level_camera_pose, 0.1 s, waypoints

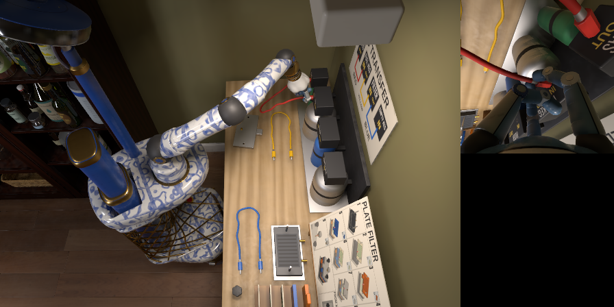R 241 1168 946, 41 91 -1, 91 -41 -1, 19, tips 0 28 99, 10 -6 138, -11 -8 138. Base. Camera 2154, -6 86 50, 100 7 0
R560792486541591499591459499019t500500500i500500500m500500500 B500500500

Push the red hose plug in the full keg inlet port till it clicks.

R560793486543590499590457499004i489506497m513508497
